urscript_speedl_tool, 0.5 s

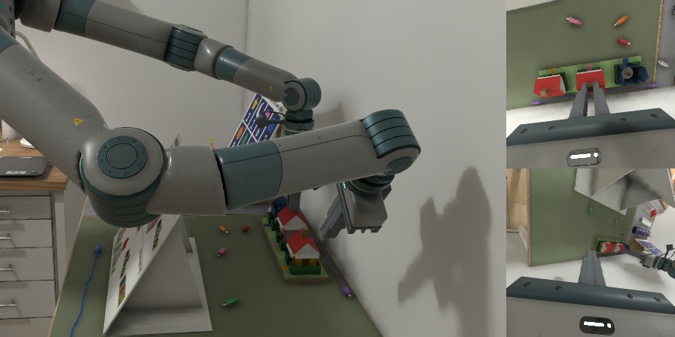R 147 391 949, -15 76 64, -17 -65 74, 0. L 118 496 1353, 0 100 1, -15 0 99, 13. Base. Camera 1412, 1 29 96, 100 -5 0

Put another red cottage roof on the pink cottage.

speedl(in_tool([0.000, 0.000, 0.000, 0.00, 0.00, 0.00]), a=5) # right
rq_move(255) # right
speedl(in_tool([-0.001, 0.000, 0.009, 0.00, 0.00, 0.00]), a=5) # left
rq_move(238) # left
set_base([0.000, 0.000, 0.000])
